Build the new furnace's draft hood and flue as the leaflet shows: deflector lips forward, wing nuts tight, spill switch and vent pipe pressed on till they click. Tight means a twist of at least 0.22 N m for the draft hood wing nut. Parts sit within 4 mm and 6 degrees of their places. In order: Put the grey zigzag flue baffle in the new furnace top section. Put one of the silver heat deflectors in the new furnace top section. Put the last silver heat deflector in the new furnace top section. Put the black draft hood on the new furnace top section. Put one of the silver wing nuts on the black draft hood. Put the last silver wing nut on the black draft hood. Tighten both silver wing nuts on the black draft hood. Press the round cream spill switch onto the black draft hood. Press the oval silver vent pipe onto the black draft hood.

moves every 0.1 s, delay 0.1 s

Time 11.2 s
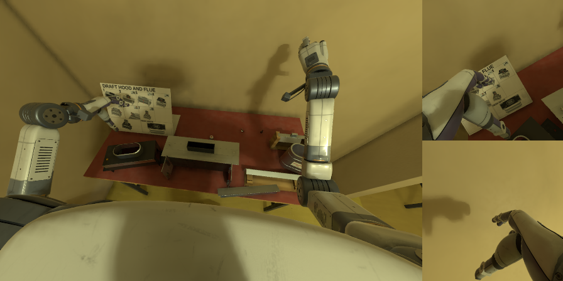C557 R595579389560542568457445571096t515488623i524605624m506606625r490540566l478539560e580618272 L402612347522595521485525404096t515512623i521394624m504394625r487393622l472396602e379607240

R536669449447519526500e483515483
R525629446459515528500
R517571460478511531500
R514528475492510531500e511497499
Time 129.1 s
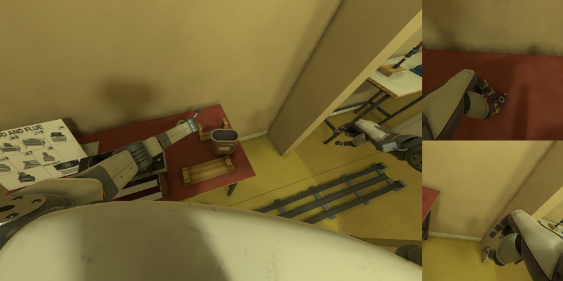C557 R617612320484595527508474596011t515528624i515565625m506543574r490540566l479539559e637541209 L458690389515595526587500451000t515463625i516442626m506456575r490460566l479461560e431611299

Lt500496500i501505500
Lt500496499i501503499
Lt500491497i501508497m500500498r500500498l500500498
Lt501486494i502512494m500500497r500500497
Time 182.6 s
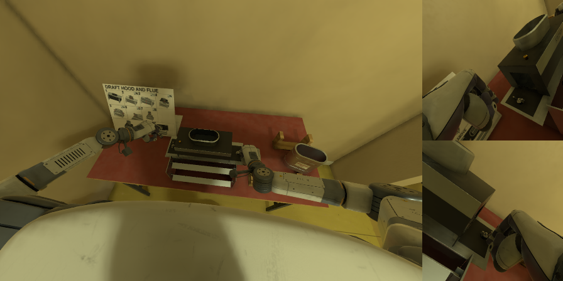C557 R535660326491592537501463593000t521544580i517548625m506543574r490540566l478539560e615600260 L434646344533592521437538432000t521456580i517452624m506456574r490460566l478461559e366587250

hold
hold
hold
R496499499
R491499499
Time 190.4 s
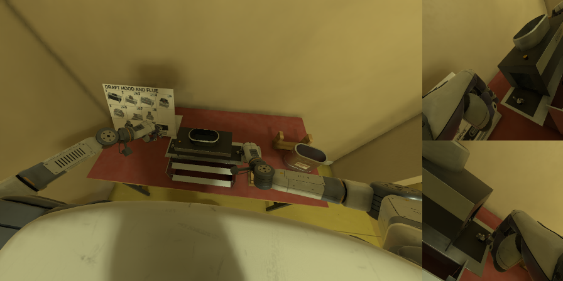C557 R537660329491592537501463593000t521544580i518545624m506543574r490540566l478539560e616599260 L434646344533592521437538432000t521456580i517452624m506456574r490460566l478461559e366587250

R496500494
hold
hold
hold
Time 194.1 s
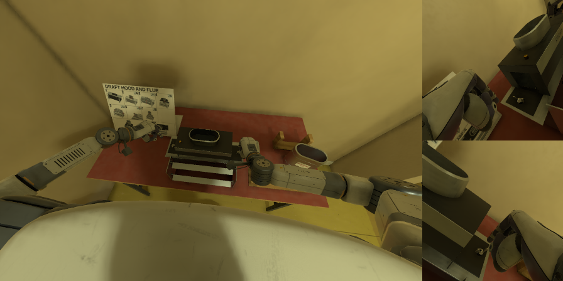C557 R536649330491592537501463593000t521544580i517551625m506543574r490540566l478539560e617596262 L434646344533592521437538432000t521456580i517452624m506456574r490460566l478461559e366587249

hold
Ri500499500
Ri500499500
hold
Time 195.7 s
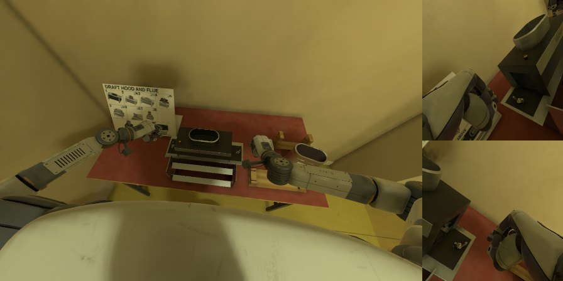C557 R545646330491592537501463593007t519537608i517571629m505548599r490540566l478539560e624589258 L434646344533592521437538432000t521456580i517452624m506456574r490460566l478461559e366587250

Rt498461507i506525495m502544517
Rt500482498i504511497m502527502
Rt500493498m500512499
hold
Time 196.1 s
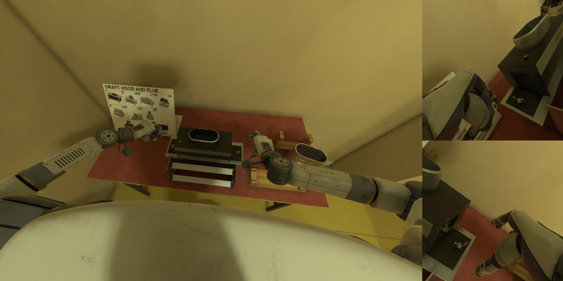C557 R545646330491592537501463593096t515490624i523603625m506601625r490540566l478539560e624589258 L434646344533592521437538432000t521456580i517452624m506456574r490460566l478461559e366587250

hold
Rm500501500
R497497504499496499500t500516501i500489501m500489500 L496496500500498500500
R489489513498489498500t500517501i500488501m500488500 L489487501499495500500
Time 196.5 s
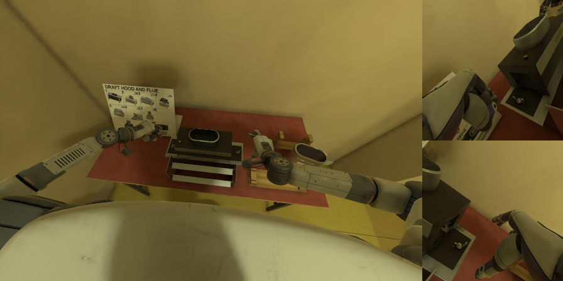C557 R545646330491592537501463593096t515488623i523605624m506606625r490540566l478539560e624589258 L434646344533592521437538432000t521456580i517452624m506456574r490460566l478461559e366587250

R481481521497481497500t500515501i500487500m500488500 L479478502498491501500
R477475525496474496500t500514500i500489500m500488500 L473471503496487501500e481437509
R477473525495470494500t500508500i500488500m500488500 L470468503495484500500e483415519
R479472524496469494500t500507500i500488500m500488500 L472468503495483500500e491401528
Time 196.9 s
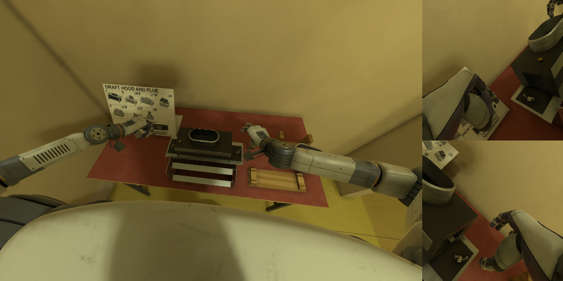C557 R538639337487595530474468591065t515509624i523588625m506589625r490540566l478539560e624583264 L426637345529593522447535423000t521456580i517452624m506456574r490460566l478461559e361573251

R480473522497469494500t500505500i500496500m500494500e493448536 L473469503495483499500e505398532
R481473521497469493500i500495500m500495500e487438539 L472467503496483499500e516406529
R483474520498471493500t500499500i501500500m500499500e481431539 L474470502496484500500e517427517
R486482514499477495500t500503500i500496500m500497500r500500499e479440532 L478478502497488500500e513455505
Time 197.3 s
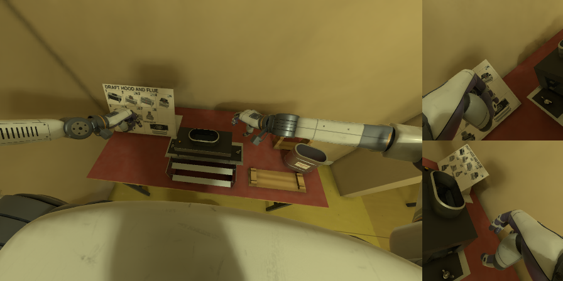C557 R529628345486597520436476573050t515515624i523579626m506580625r490540566l478539560e621563278 L415624345525594522466530411000t521456580i517452625m506456574r490460566l478461559e361535261

R489485510500482496500t500501500i500499500r500501500e476444526 L482483502498491500500e509472500
R489488507499485497500t500504500i500498500e466438526 L486486501498493499500e507479498
R491489509500487497500t499500500r500500501 L488487501498494499500
R494490511501490497500e447433523 L491489501499496500500
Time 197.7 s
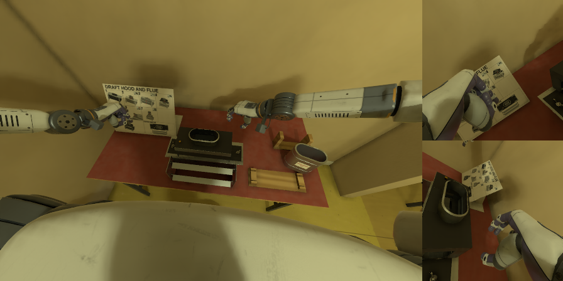C557 R525623349486598515419480555046t515517624i524577626m506578625r490541566l478539560e612540290 L408617346523595522478528406000t521456580i517452625m506456574r490460566l478461559e365521263

R496492508501492497500t500499500e454450515 L493493501499497500500
R496494504500492498500e471473508 L495495500
R497495503499492498500e486490504 L496495500499498500500
R497495504499492498500e491496504 L496494500
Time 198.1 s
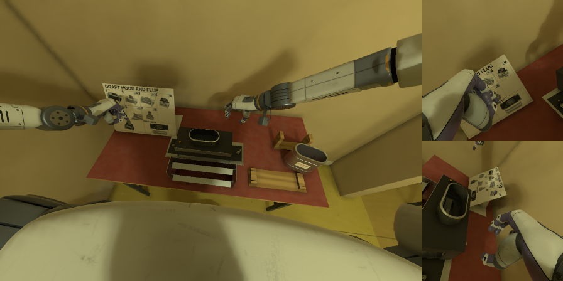C557 R523619352487598515413482545046t515516624i524577626m506578625r490540566l478539560e595520296 L406614346523595522481526405000t521456580i517452625m506456574r490460566l478461559e367517261

R496495505500492497500e490496504 L496495501500498500500
R495495504500492498500e490496504 L495495501
R493493506501490498500e488495504 L495496500500498500500
R488487512502483496500e478493508 L497497500
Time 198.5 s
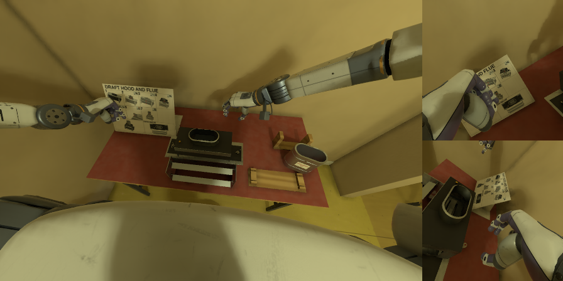C557 R522618354489598514408485535046t515516624i524577626m506578625r490540566l478539560e591519297 L404613347522595522484526405000t521456580i517452625m506456574r490460566l478461559e367516260

R482482518503475494500e472498512 L499499500
R477480523503470493500e471506515
R475486524504469493500e473519518
R474497526505470494500e473533521
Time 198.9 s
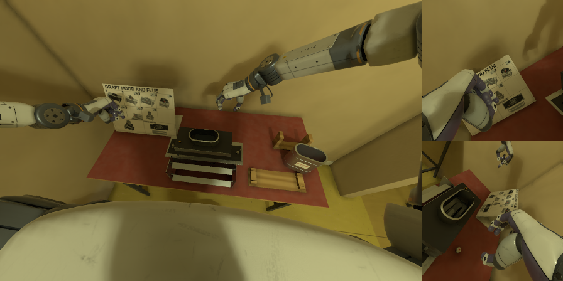C557 R515611361492599515400491502046t515516624i524577626m506578625r490540566l478539560e582518301 L403612347522595522485526405000t521456580i517452625m506456574r490460566l478461559e367515260

R476511524505471495500e472544521
R483522518505476496500e477548519
R490526511504483497500e484542513
R497518505502491499500
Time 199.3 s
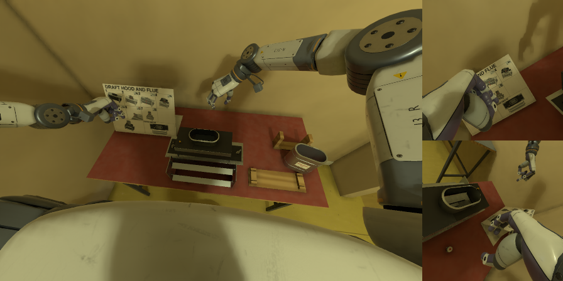C557 R507616369492598518406499466046t515516624i524577626m506578625r490540566l478539560e572533309 L403612347522595522485526405000t521456580i517452625m506456574r490460566l478461559e367515260

R499507501501496500500
hold
hold
hold
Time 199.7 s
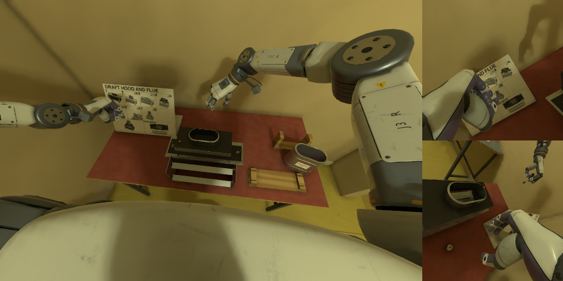C557 R506619370492598519408500461046t515516624i524577626m506578625r490540566l478539560e570539311 L403612347522595522484526405000t521456580i517452625m506456574r490460566l478461559e367515260

hold
hold
R499500501 L501500501
hold
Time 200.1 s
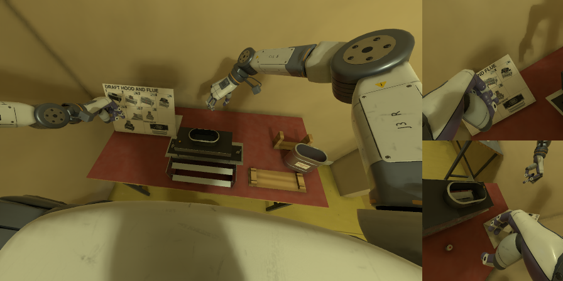C557 R506619370492598519408500461046t515516624i524577626m506578625r490540566l478539560e570539310 L403612347522595522484526405000t521456580i517452625m506456574r490460566l478461559e367515260

hold
L500500500
R500500500
hold
R500502500 L500502499
R500508500e501508500 L500508500e499510499
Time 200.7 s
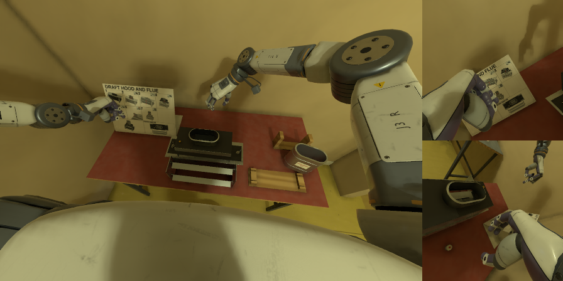C557 R506619370492598519408500461046t515516624i524577626m506578625r490540566l478539560e569540311 L404612347522595523484526405000t521456580i517452625m506456574r490460566l478461559e367514260

R500517500e501517500 L500517500e499518499
R500525500e500524500 L500525500e499525500
R500528501e500526500 L500529500e500526503
R500528501e500526500 L500528500e500526502
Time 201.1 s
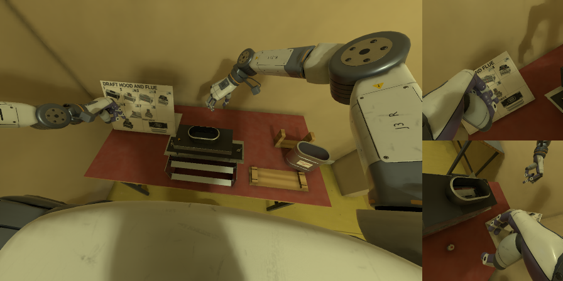C557 R506620370492598519408500461046t515516624i524577626m506578625r490540566l478539560e569541311 L404613347522595522485526405000t521456580i517452625m506456574r490460566l478461559e367516261

R500525500e500525500 L500525501e500525501
R500523500e500523500 L500523500e500524499
R500523500e500523500 L500523500e500523500
R500522500e500522500 L500522500e500522500
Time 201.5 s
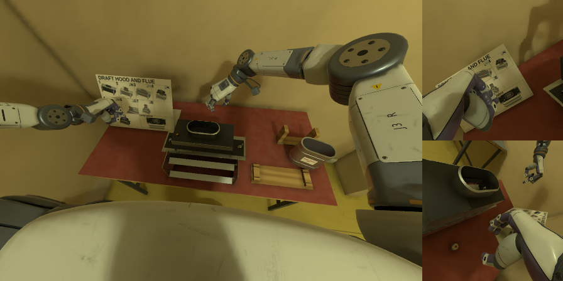C557 R506620370492598519408500461046t515516624i524577626m506578625r490540566l478539560e569540311 L404614347522595522485526405000t521456580i517452625m506456574r490460566l478461559e367515261

R500520500e501521500 L500520500e500521499
R500515500e501517499 L500515500e501518496
Re501510499 Le501510497
hold
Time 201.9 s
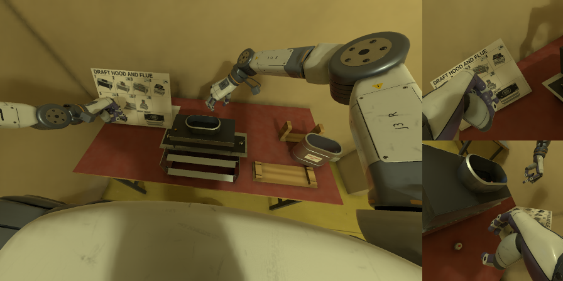C557 R506619370492598519408500461046t515516624i524577626m506578625r490540566l478539560e569539311 L404612347522595522484526405000t521456580i517452625m506456574r490460566l478461559e367514260

hold
L500501500
hold
hold
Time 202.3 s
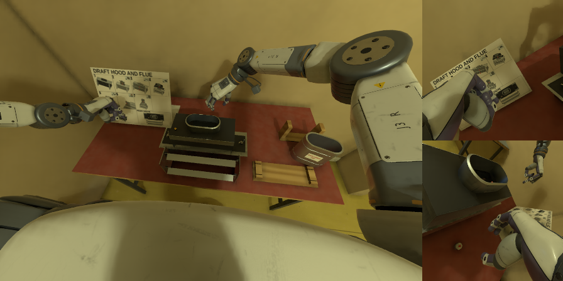C557 R506619370492598519408500461046t515516624i524577626m506578625r490540566l478539560e570540311 L404612347522595522484526405000t521456580i517452625m506456574r490460566l478461559e367515260

R500503500e500502500 L500503500e500503500
R500510500e500509500 L500509500e500510500
R500518500e500517500 L500518500e500518500
R500525500e500524500 L500525500e500524501
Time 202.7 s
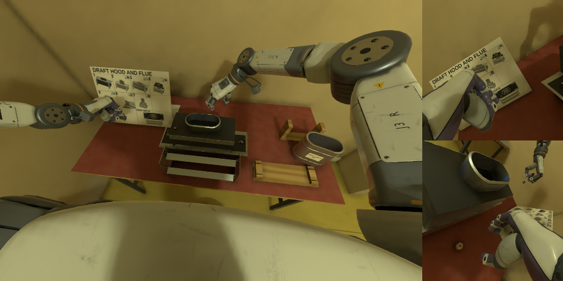C557 R506619370492598519408500461046t515516624i524577626m506578625r490540566l478539560e569539311 L404612347522595523484526405000t521456580i517452625m506456574r490460566l478461559e367514260

R500526500e500525500 L500527500e500525501
R500523500e500523500 L500523500e500523499
R500516500e500517500 L500516500e500517498
Re500508500 Le500508498
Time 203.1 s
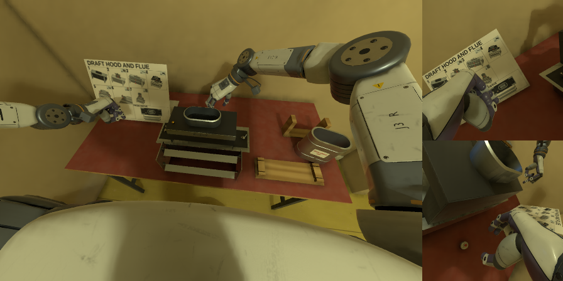C557 R506619370492598519408500461046t515516624i524577626m506578625r490540566l478539560e569539311 L404613347522595522484526405000t521456580i517452625m506456574r490460566l478461559e367514260

hold
hold
hold
hold
R499515500e502515501 L500500500
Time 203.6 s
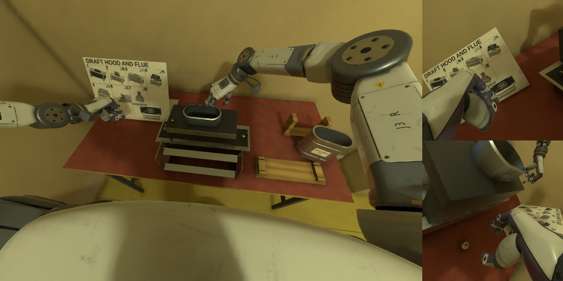C557 R506618370492598519408500461046t515516624i524577626m506578625r490540566l478539560e569540311 L404612347522595522484526405000t521456580i517452625m506456574r490460566l478461559e367515260

R497529500e501529502
R497540501e498538503
R496540502e493533501
R496535501e492527500
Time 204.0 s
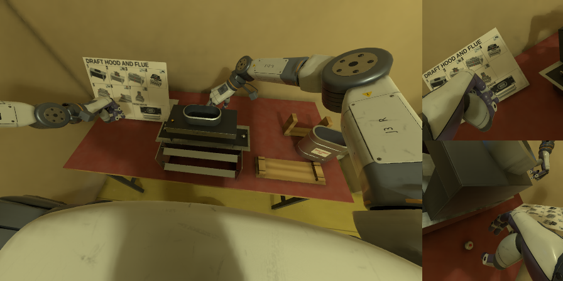C557 R505627370492598519408500461046t515516624i524577626m506578625r490540566l478539560e569548311 L404612347522595522485526405000t521456580i517452625m506456574r490460566l478461559e367515260

R497528500
R498516500
hold
hold
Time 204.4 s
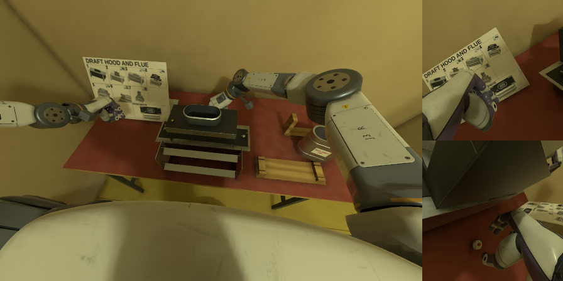C557 R504638371492598519408500461046t515516624i524577626m506578625r490540566l478539560e566557312 L404612347522595522485526405000t521456580i517452625m506456574r490460566l478461559e367515260

hold
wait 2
R499511503
R498522505
R497531504
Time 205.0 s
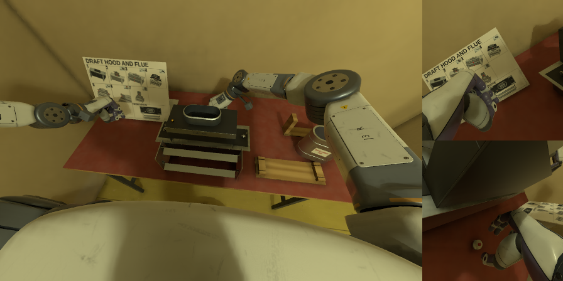C557 R503641371492598519408500461046t515516624i524577626m506578625r490540566l478539560e564561312 L404612347522595523484526405000t521456580i517452625m506456574r490460566l478461559e367515260

R498530503
R499526502
R500519501
R500510500
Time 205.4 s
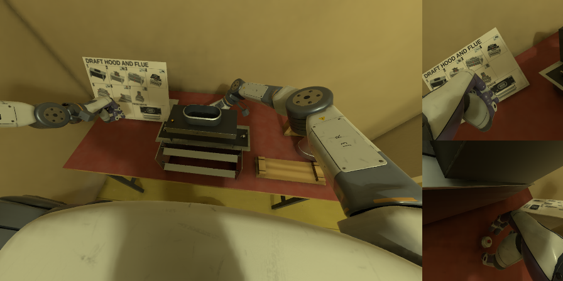C557 R503651372492598519408500461046t515516624i524577626m506578625r490540566l478539560e559568311 L404612347522595522484526405000t521456580i517452625m506456574r490460566l478461559e367515260

R500504500
hold
hold
Rt500505500i500495500m500495500
hold
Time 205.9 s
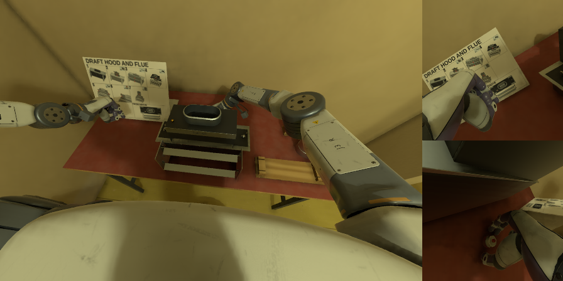C557 R503653372492598519408500461046t515516624i524577626m506578625r490540566l478539560e557571310 L404612347522595522484526405000t521456580i517452625m506456574r490460566l478461559e367515260

Rt500505500i500495500m500495500
Rt500504500i500494500m500495500
Rt500504500i500494500m500495500
Rt500504500i500494500m500495500
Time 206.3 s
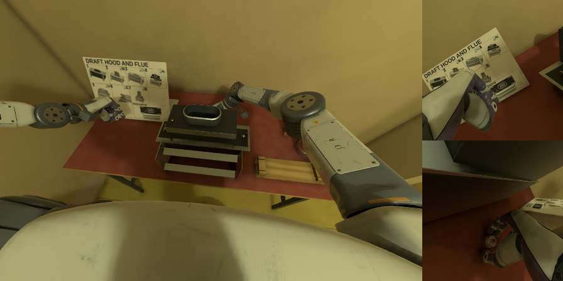C557 R503653372492598519408500461035t515521624i524571626m506572625r490540566l478539560e557571310 L404612347522595522484526405000t521456580i517452625m506456574r490460566l478461559e367515260

Rt500504500i500494500m500495500
Rt500504500i500494500m501495500
Rt500504500i500494500m501495500
Rt500505500i500494500m500495500
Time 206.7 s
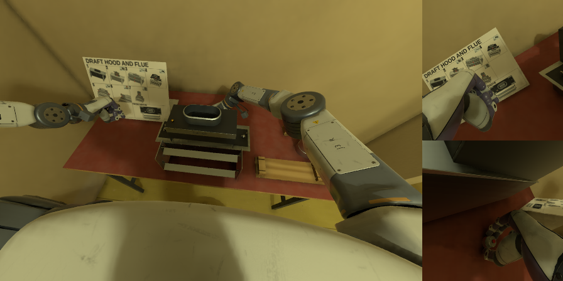C557 R503653372492598519408500461024t515526624i524564626m506565625r490540566l478539560e557570310 L404612347522595522484526405000t521456580i517452625m506456574r490460566l478461559e367515260

Rt499500500i500499500m500495500
Rm500494500
Rt501506499i499495499m500498499r500500499
Rt502514497i499492498m500497498r500500497l501501498
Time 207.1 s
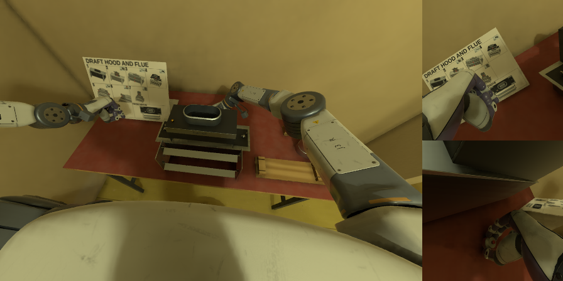C557 R503653372492598519408500461020t515525625i524561626m507560626r490540566l478539560e557570310 L404612347522595522484526405000t521456580i517452625m506456574r490460566l478461559e367515260

Rt502515497i499492498
Rt502515496i499492497m499496498r500500497l501501497
Rt502516496i498491497m499494498r500500497
R500500500t502518495i498489497m499493497r500500497l501500498
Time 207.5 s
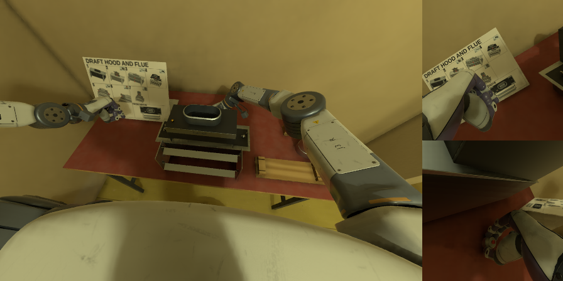C557 R503653372492598519408500461017t515528625i525560626m507560625r490540564l479540557e557570310 L404612347522595522484526405000t521456580i517452625m506456574r490460566l478461559e367515260

R500494500t503519494i497489496r500500497l500500498
R500487500t503520494i497488496m500493497r500500497l500500498
R501479499l500500498
R501476497r500501497l500501498
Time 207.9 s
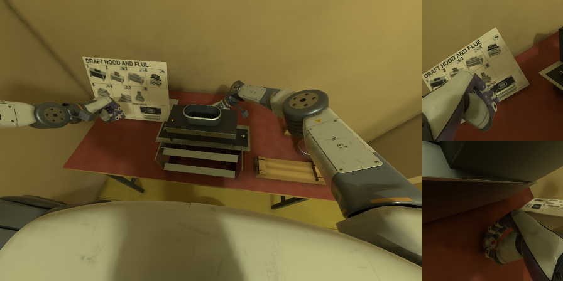C557 R503651372492598519408500461016t514529624i524560626m506559625r490540560l479540555e559568311 L404612347522595522484526405000t521456580i517452625m506456574r490460566l478461559e367515260

R501476497l500501498
R501480498
R501487499
Rt504519494r500501499l500501499
